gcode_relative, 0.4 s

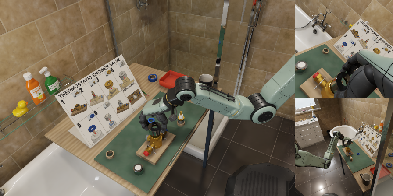R 641 291 962, 0 0 -100, 100 0 0, 49, tips 20 20 149, 31 88 150, 8 88 150, -13 51 67. Camera 342 872 1691, 36 -67 -65, -91 -41 -9

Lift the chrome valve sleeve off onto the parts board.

G91 G1 X8.6 Y-23.7 Z33.4 A0.0 B0.0 C0.0 S34.3
